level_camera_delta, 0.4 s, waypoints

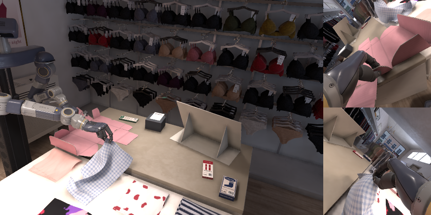R -223 652 982, 54 83 -16, 82 -55 -13, 0, tips 19 45 122, 23 54 124, 6 54 125, -10 43 55, -22 42 50. L -543 769 1337, 12 99 -6, -90 13 42, 0, tips 14 -41 124, 22 -53 126, 6 -53 125, -10 -43 56, -22 -41 51. Base. Camera 820, 3 41 91, 100 -7 0

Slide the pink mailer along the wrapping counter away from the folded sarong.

R455587418509500518500t498505498i500496499m500495497r500499500l500500500 L500501500500500500500t504474487i497515493m499514492r500500500l500500500 B500500500
